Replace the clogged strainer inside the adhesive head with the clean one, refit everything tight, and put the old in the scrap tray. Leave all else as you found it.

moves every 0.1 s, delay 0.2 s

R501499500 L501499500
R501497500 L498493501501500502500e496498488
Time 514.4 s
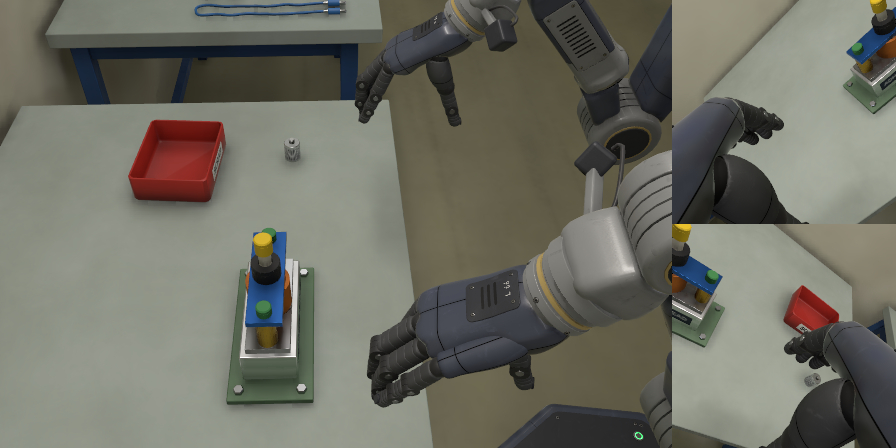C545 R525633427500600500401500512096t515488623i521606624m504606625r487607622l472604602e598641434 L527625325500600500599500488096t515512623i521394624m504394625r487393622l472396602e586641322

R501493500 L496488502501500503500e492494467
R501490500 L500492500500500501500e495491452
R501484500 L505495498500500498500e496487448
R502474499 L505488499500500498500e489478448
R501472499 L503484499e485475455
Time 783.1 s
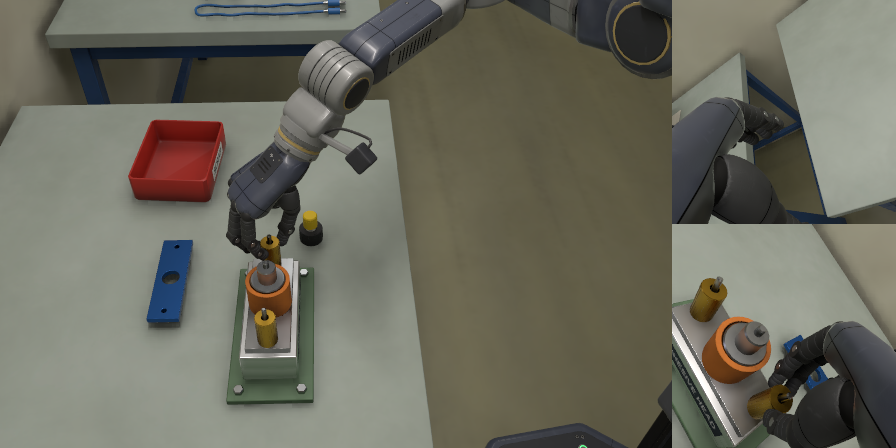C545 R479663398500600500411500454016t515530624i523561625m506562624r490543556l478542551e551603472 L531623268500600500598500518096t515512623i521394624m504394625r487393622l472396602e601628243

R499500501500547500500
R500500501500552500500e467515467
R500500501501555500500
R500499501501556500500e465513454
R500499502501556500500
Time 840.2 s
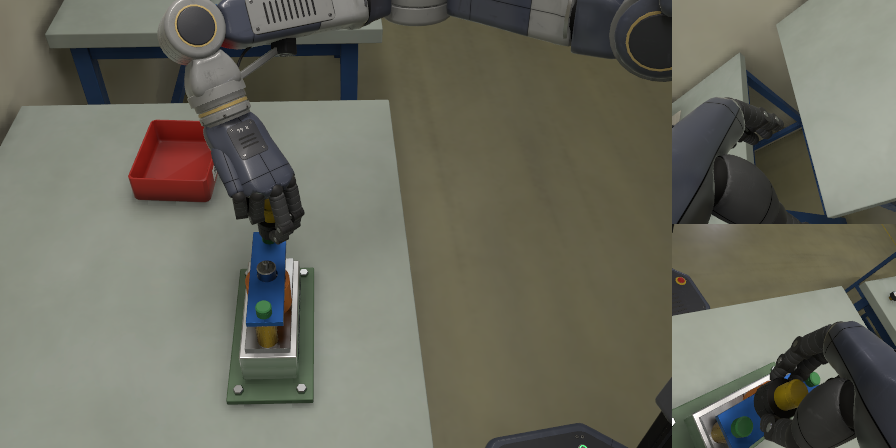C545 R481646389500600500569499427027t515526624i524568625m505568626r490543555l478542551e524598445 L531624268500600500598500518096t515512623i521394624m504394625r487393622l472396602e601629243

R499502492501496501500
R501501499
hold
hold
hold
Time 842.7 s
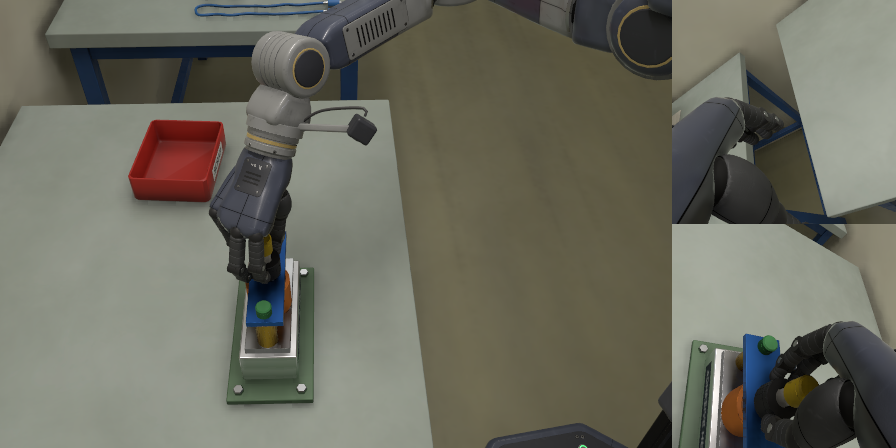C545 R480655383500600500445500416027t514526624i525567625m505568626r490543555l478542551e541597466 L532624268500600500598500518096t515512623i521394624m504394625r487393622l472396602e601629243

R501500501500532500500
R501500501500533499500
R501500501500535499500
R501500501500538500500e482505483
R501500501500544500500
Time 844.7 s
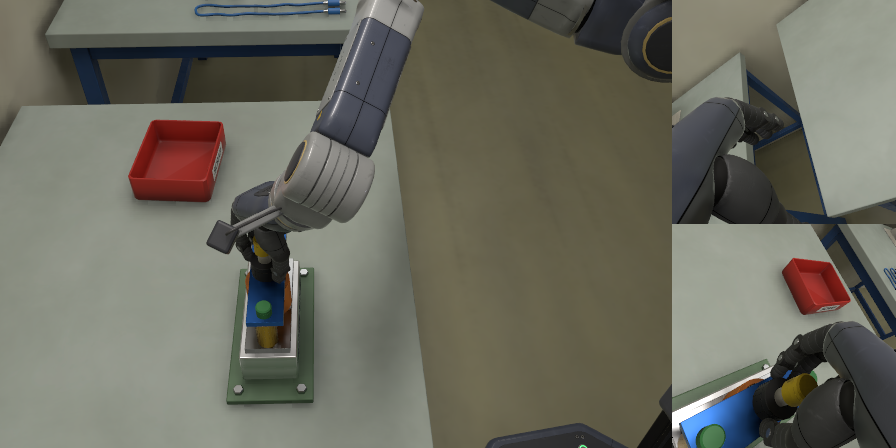C545 R480655383500600500423500564038t514520624i525572625m505574626r490543556l478542551e521573435 L532623268500600500598500518096t515512623i521394624m504394625r487393622l472396602e601629243

R501499501499449501500m501500499r500498507l501498506
R501499500499453501500e526511541
R500499500499459500500r500499505l501500504e522515533
R500499500499465500500r500500502l500500502e517511523
R500499500499469501500e513514517
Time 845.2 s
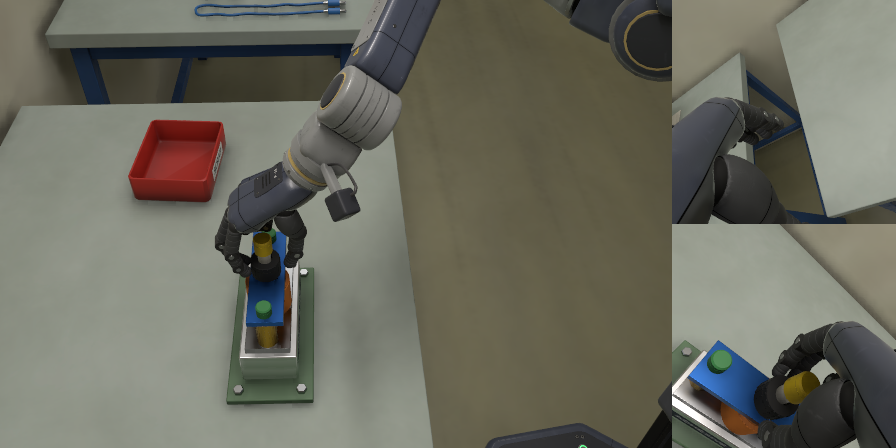C545 R480655383501600500403501475039t515519624i524573625m506574625r490540565l479539558e534574457 L531623268500600500598500518096t515512623i521394624m504394625r487393622l472396602e601629243

R499499501499471501500
R500499501499472500500
R500499500500472500500
R500499500500472501500e504541509
R501499500499471501500e503554505
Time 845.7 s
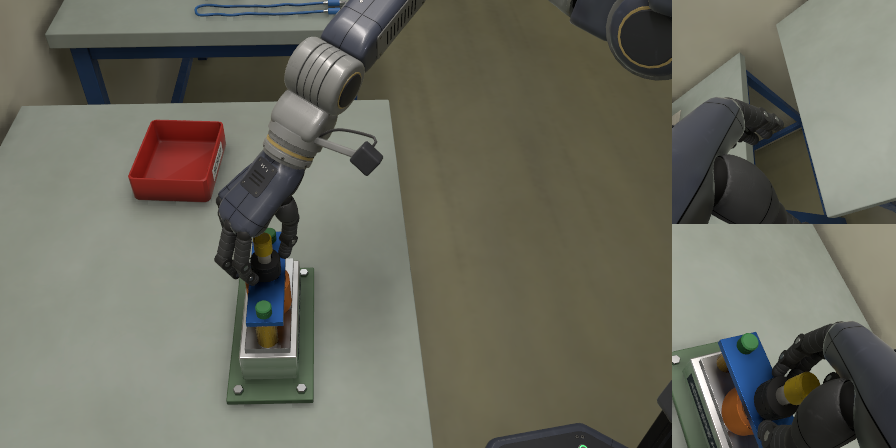C545 R479655383501600500432500427039t515519624i524573625m506574625r490540566l479539559e539580464 L531623268500600500598500518096t515512623i521394624m504394625r487393622l472396602e601629243

R501500500500467500500e499558495
R500499500501460500500e490558481
R500500500500455500500e481542470
R501501500500449500500
R501500500501444501500t500505500i500496500m500496500
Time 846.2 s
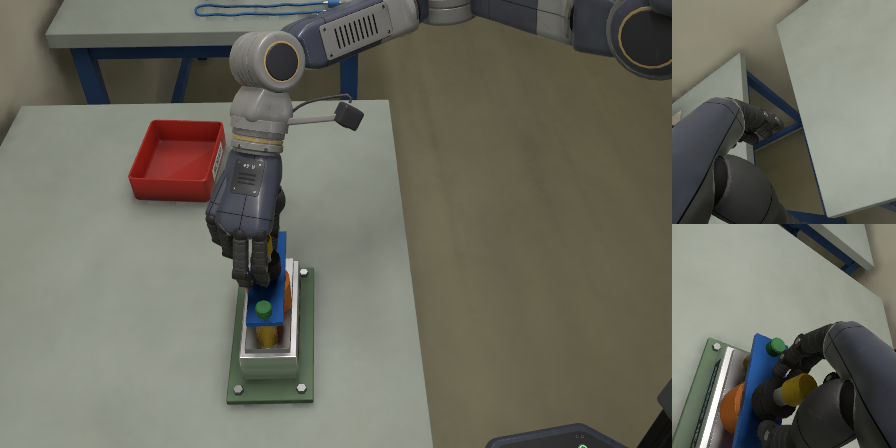C545 R479655383500600499494499400039t515519624i524573625m506574625r490540566l479539559e536609459 L531623269500600500598500518096t515512623i521394624m504394625r487393622l472396602e601629243

R501499499501442501500m500495500e463484450
R501498499501446500500t500505500i500496500
R501498499501468500500t500505500i500501500m500495500
Rt500501500i499500500m500500501
Rt500511497i499495499m500496499r500500499l500500499
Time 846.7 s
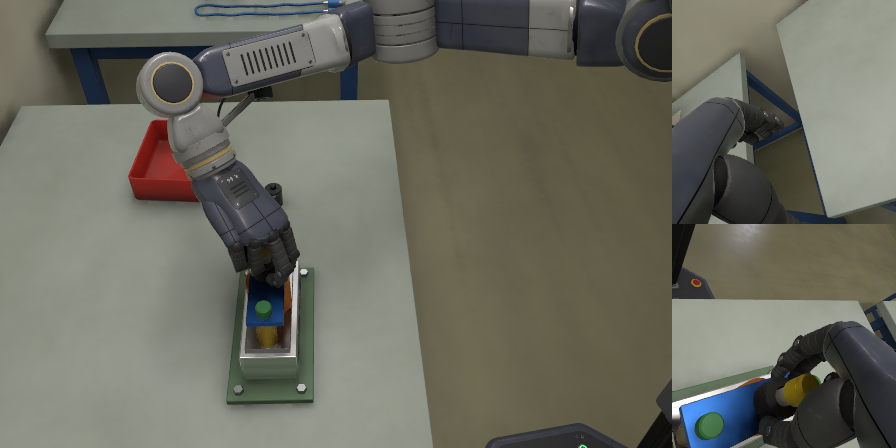C545 R479655383501600499576499435032t516523625i524570625m506569625r490540566l479539559e521604437 L531624268500600500598500518096t515512623i521394624m504394625r487393622l472396602e601629243

Rt501521494i499489498m500492497r500500497l501500497
Rt501518495i500492498m500493497
Rt501518495i499492498m500492497r500500497l501501497
R501499500500504500500t501519495r500500497l501501497
R501499501500525500500i499492498m499492497e512506523
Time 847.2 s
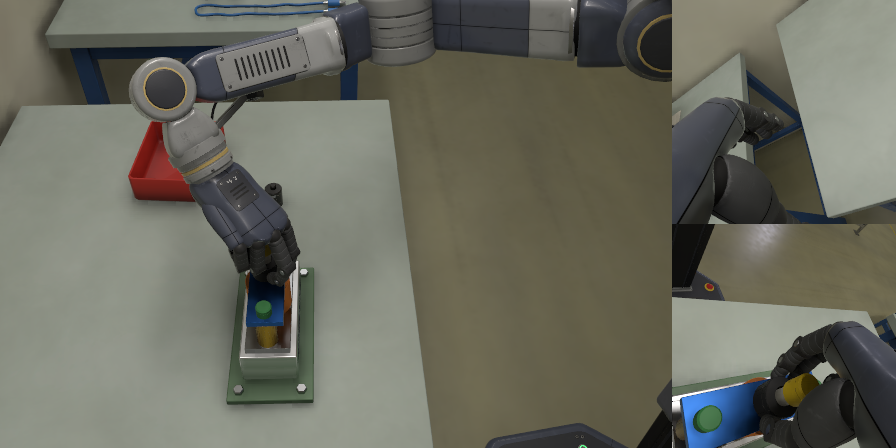C545 R479655383500600500577500436029t516525624i524569625m506568625r490540563l479539556e521604436 L531624268500600500598500518096t515512623i521394624m504394625r487393622l472396602e601629243

R501499501500547501500r500500497l500500498
R501499501500556501500t502519495r500500497l500500498e533514547
R501499501500556500500m500492497l500500498
R501499500500552500500t503520494i498491498r500501498l500501498e530504533
R501499500499547500500t504523493i498489497m500490496
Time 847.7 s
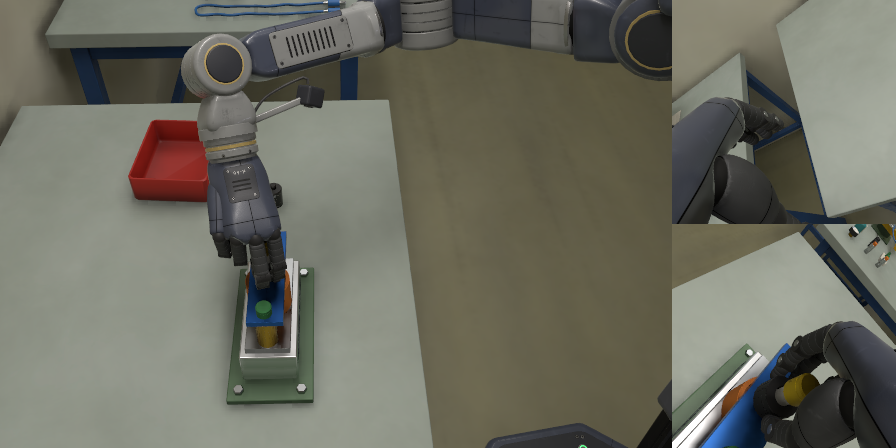C545 R479655383500600501517501401028t514525624i524569625m505568625r491540559l479540553e531608452 L531623269500600500598500518096t515512623i521394624m504394625r487393622l472396602e601629243

R501499500499543500500t504527491i498487497m500488496e518492520
R501499500500541500500r499501499l500501499e511494512
R501499500500539500500
R501499500500539500500t504526491i498487496r499501499
R501500500500540500500
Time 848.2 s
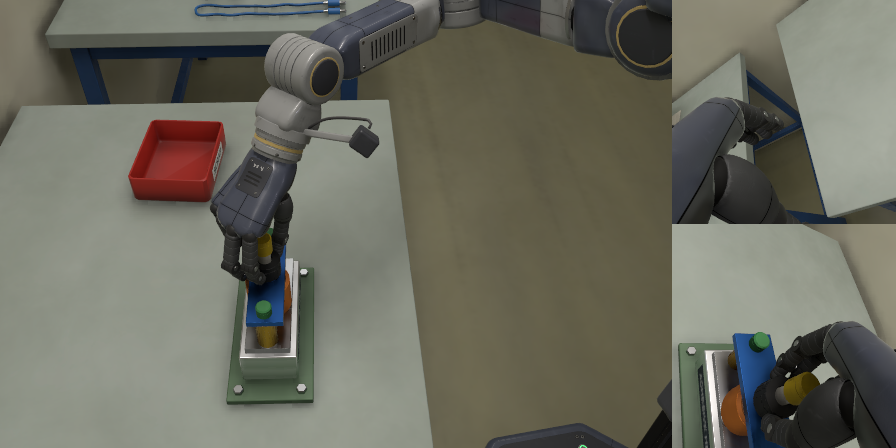C545 R479655383500600500431500428027t515526624i524568625m506568625r490541557l478541551e543607466 L531623268500600500598500518096t515512623i521394624m504394625r487393622l472396602e601629243

R501500500500540500500
R501500500501543500500t505527491r500502499
R500500500501550499500e471507468
R500499500501555499500
R500499500501557500500e466507450
